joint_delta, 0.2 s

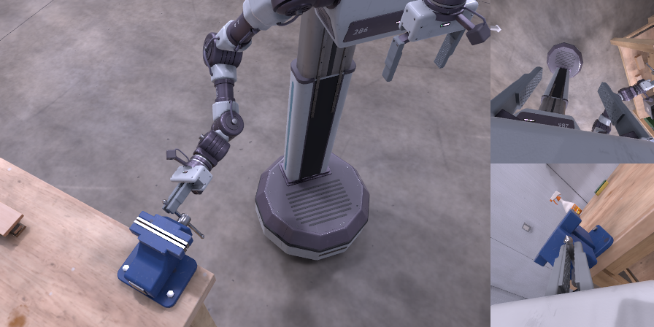R joints -37 20 15 102 40 0 70, 302 -603 969, 71 -71 0, -57 -57 -60, 9. L joints 135 4 -87 120 -69 41 -145, 307 -39 1281, 0 0 -100, 0 -100 0, 104. Torso joints 855. Camera 757 -499 1803, -54 12 -84, 28 96 -4

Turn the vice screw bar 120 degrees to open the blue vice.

R497514477512526487415491 L500501501502500500501500
